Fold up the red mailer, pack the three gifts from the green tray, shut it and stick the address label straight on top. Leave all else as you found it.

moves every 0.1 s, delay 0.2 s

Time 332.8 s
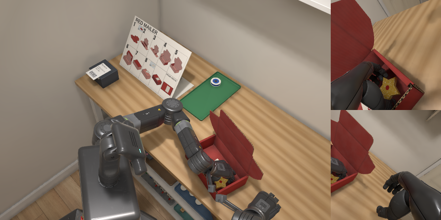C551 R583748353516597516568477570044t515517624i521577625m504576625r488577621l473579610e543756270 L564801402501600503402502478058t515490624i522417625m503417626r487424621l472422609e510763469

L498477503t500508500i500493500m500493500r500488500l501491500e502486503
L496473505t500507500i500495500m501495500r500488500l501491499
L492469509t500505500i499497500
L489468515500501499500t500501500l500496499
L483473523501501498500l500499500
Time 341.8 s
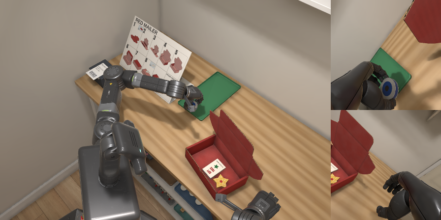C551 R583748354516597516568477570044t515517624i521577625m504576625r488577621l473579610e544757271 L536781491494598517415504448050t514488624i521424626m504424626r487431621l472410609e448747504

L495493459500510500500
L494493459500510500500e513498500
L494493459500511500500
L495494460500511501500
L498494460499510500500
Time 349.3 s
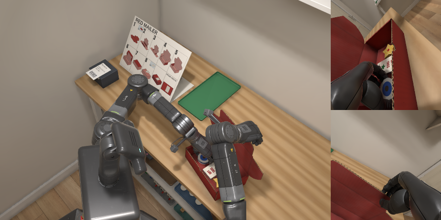C551 R580734413523597513584474547003t515537625i521556626m504555625r488560621l472560609e556731325 L548801431512598514418502557050t514488624i520424625m504424626r487431621l472410609e472756499

Rt501512495i499494497m500497498r500492500l500493500
Rt503525489i499489494m501494496r500492500
Rt505533482i498484491m501491494
Rr501495498
Rm500490495r501493497l500499500
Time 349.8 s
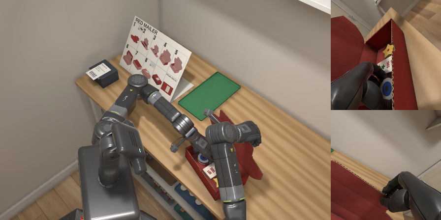C551 R579734413523597512584474547000t515540624i521553625m504553625r487553623l472551609e556731325 L548801431512598514418502558050t514488624i520424625m504424626r487431621l472410609e472756499

R496499497502500497500t504531484
R490501493505500492500
R486502491507501488500r501493497
R484503490508501487500
R485503490508500487500
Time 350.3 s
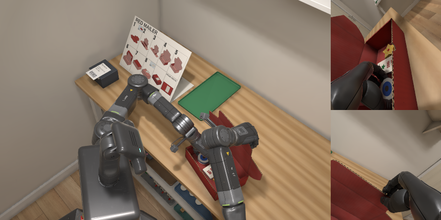C551 R577735411532593518581463546000t515541624i521553625m503553625r487553623l472550609e557733321 L548801431512598514418502558049t514488624i520424625m504424626r487431621l472410609e472756499

R486504491508500487500e501508485
R487504492508500488500
R487505492507501488500
R488505493507501488500t504530485i498484493r501492496
R491504495507500489500
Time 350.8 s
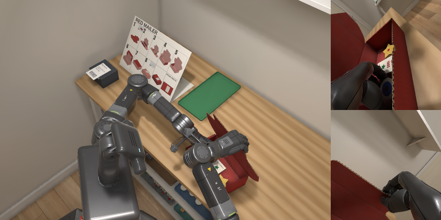C551 R571736408551581529571442540000t515541624i521553625m503553625r487553623l472550609e557737315 L548801431512598513418502558050t514489624i520424625m504424626r487431621l472410609e472756499

R494503496506500490500
R496503496506501490500
R496504496506501490500
R496505496507500490500
R497505497506500490500i503483492r502490495e500509496
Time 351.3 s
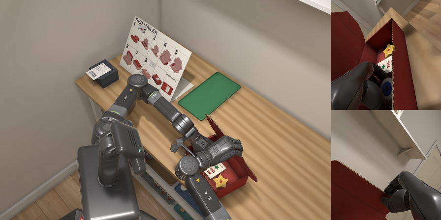C551 R567738407565566537558425533000t514541624i517553625m503553625r486554623l472550609e557743312 L548801431512598513418502558049t514488624i520424625m505424626r487431621l472410609e472756499

R498506497506501490500
R500506498506501491500
R501507499506501491500
R502507499505501491500
R502509499505501492500t505528486i503481491e499509499
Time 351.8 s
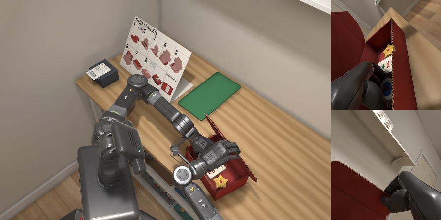C551 R566739406576549543543413524000t514541623i516554625m503554626r486555623l472550609e557748310 L548801431512598513418502558049t514488624i520424625m505424626r487431621l472410609e472756499

R503508500504501494500
R503507500
Rt504527487i500482492m502488494r503488494 L500504500499500500500
hold
Li501510498m500507498
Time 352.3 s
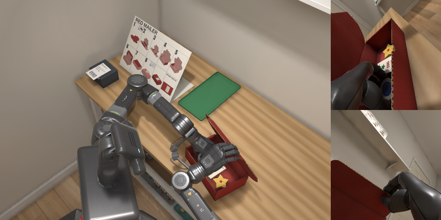C551 R565740405581537546532407519000t514542623i520554625m503554626r487555623l472550609e557751309 L548801431513598513418503558050t513489624i520424625m505424626r487431621l472410609e472756499

R504505501500501500500
R504508502501501499500
R504511502502501498500
R504513502503501496500t503526488
R504515502504501494500
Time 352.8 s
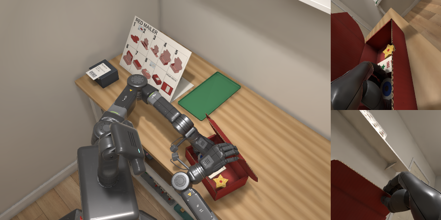C551 R566741405582534546530406517000t515543623i521554626m503554626r488555623l472550609e557752309 L548801431512598513418503558049t513489624i521424625m504424626r487431621l472410609e472756499

R505515502505500493500
R504515502505500492500
R504514502505501492500
R504514502505501493500e498509502 L499504500
R504513502505500493500t503528486i499485493r501491495 Lt504481498i499510499
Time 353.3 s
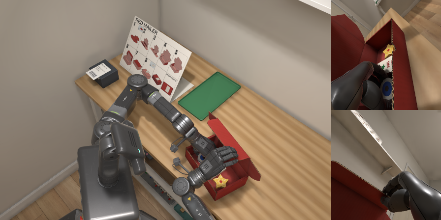C551 R566745406585520548517402510000t515541624i521553625m503553626r488553622l472550609e556758308 L548801431512598513418502558050t514489624i521424625m504424626r487431621l472410609e472756499

R503512502504500493500
R503513502504501493500
R503512502504501494500
R504511502503500496500
R503510502502500497500r501493496
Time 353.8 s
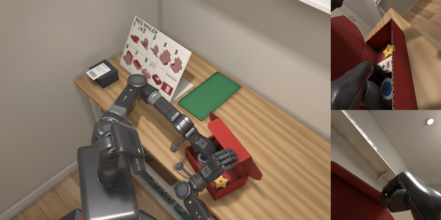C551 R567750406587502548502400501000t515540624i521552625m503553625r488552621l472550609e554763310 L548801431512598513418503558050t514489624i521424626m504424626r487431621l472410609e472756499

R503509501502500496500
R502508501502500497500
R502507501501500499500
R502504501
Rt503530485i499487494r500495497
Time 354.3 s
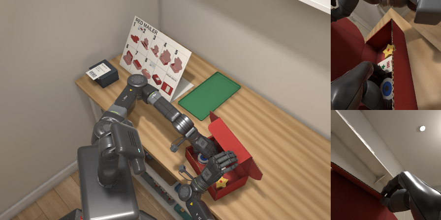C551 R568753407587495549495400498000t515540624i521552625m503553625r488552620l472550609e554766310 L548801431512598513418503558050t514489624i520424626m504424626r487431621l472410609e472756499

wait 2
R501498501499500503500t501516494i498493497m501495497r501498499
R500494500498501505500t499500500i499500500m500499500r501500500
R499492499497501506500t500499500i499501500m500501500r500501500l500501500e503491499
R499491499496500507500t500499500i500502500m500502500r500502500l500502500
R499490498496500507500t500499500i500502500m500503500r500502500l500503500 L499503500
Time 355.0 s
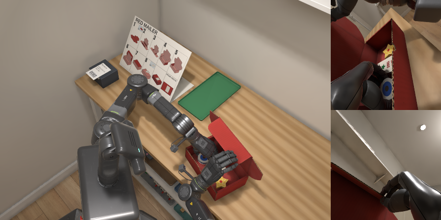C551 R568752407587498549499400499000t515538625i522553625m503553625r488553620l472550609e554765310 L549801431512598513418502558050t514489624i520424626m504424626r487431621l472410609e472756499

R499490497495500508500t500498500i500503500m500503500r500503500l500504500 L499502499
R500488496494500511500t500492500i500509500m500509500r500508500l500511500
R501485493494500513500t500487500i499516500m500515500r500515501l500518500 L498500499
R505487486494500514500t500483500i499522499r500522500l500517500 L498499499
R509489480495500515500t500486500i499514500m501513500r501517500l500516500e501483477
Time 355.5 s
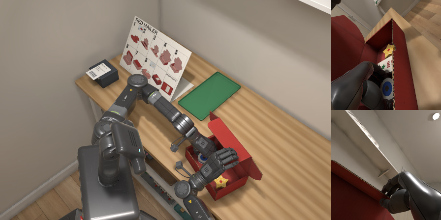C551 R568748406586514548512401507007t514535625i522558625m503558625r488557620l472556609e555761308 L549801431512598513418502558050t515489624i520424626m504424626r487431621l472410609e472756499

R512491477496499515500r500509500l501510500 L499498499
R513493477497499515500i500500501r500501501
R514495477498499516500
R514495478498499516500i500499500l500501500e494485471
R511496481498499513500r500499500 Lt500482498
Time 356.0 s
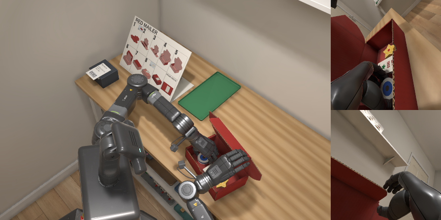C551 R573744396577543547541410516044t514518625i521577625m504576625r488578622l473578609e554752293 L548800431512598513418503558049t516488625i520424626m504424626r487431621l472410609e472756499

R508497485499499510500
R504498491
R501499496500500502500
Lt499482498
hold
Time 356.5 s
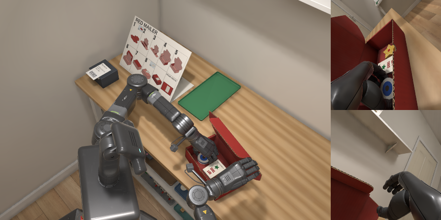C551 R577743388568557547556419518044t514517625i521576625m504576625r488577622l473579609e552748285 L548800431513598513418503558049t516488625i520424626m504424626r487431621l472410609e472755499

hold
hold
hold
R500500500 L500499498
hold
hold
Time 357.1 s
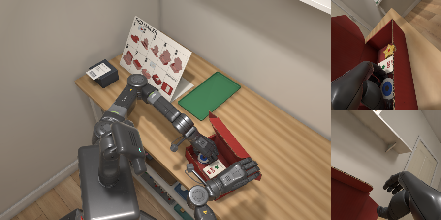C551 R577744388567557547556419518044t514517625i521576625m504576625r488577622l473579609e552748285 L548800431512598513418503558049t515488625i520424626m504424626r487431621l472410609e472756499

L499499499
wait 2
R500498498500499502500 L499500499501493500500t500491499i500505499m500503499
R502498497500499504500 L500500499500485500500t499500500i500501500m500501500
R505498496500499507500 L500498499500481500500t500501500i500499500m500499500r500499500l500499500
R506498496500498508500 L500496500500481499500t500501500i500498500m500498500r500498500l500498499
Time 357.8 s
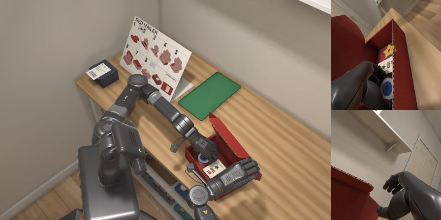C551 R577744388567558547557420518044t514517625i521576625m504576625r488577622l473579609e552748285 L548801431512598513416503555050t515488625i520424626m504424626r487431621l472410609e473756499

R506497495500498509500 L500491500500482499500t501501500i500497500m500497500r500497500l500497499
R506496495500498509500e497490491 L500486499500485500500t500502500i500497500m500497500r500496500l500496499
R506497495500498509500 L500481499501489500500t500504500i500494500m500494500r500491500l500495498e514491496
R506497495500498509500 L499478499501492500500t500501500r500488500l500498499
R506497495501498509500 L498470499500492500500t500498500i500497500l500499500
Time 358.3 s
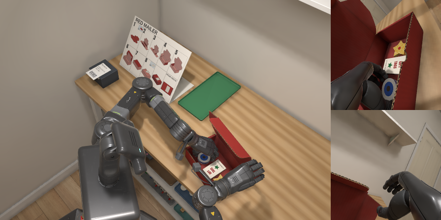C551 R580743387556567549567429520044t514517625i521576625m504576625r488577622l473579609e550745281 L549798431508598516403503525056t515491624i521420626m504421626r487428621l472409608e478758496

R505497495501498509500 L495466500498491500500l499500500
R506497495500498508500 L489465505496491500500l500501500
R506497496500498508500 L483468510493491501500l500503501
R506498497500498508500 L481472516490491500500l500504501
R505499498499497508500 L482475521489491499500
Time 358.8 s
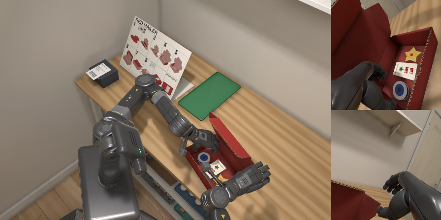C551 R584743384543574551577440522044t514517625i521576625m504576625r488577622l473579609e548742277 L547783432505599515401504510060t515491625i521416626m504416626r487416621l472408608e482751496

R505500500499496508500 L483477525489491498500l500503500
R506501502500496508500 L485479526489491498500
R506501502500496508500 L485480527489490498500
R505501502499495508500 L485480528488490498500
R505501502499495508500 L485480527488491497500
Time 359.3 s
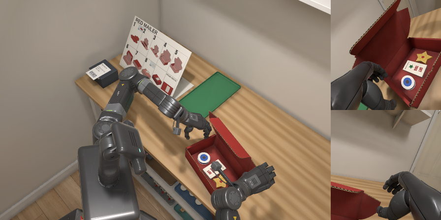C551 R587743384527580553584454528044t514517625i521576625m504576625r488577622l473579609e548740276 L537770444507600494401506491060t515490624i521416626m504416626r487416621l473414609e459746503

R505500502499495507500 L486480527488491497500
R506501502499496507500e501495502 L492480523489491496500
R506501501499496508500 L500479519489491495500
R506502501499495508500 L509478515489491494500
R506501502500495508500 L515477512490491493500
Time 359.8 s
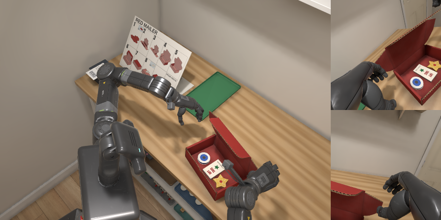C551 R589745386511584553587466536044t514517625i521576625m504576625r488577622l473579609e548738277 L532759456515596475404508473060t515490624i521416626m504416626r487416621l473414609e439742504

R506501502500495508500 L518477510490491493500
R505501501499496507500 L518478509490491493500
R505501501499496507500 L520482507492493494500
R505501501499496507500 L523487505494495495500
R505501501500496507500 L524495503497497497500e519501501
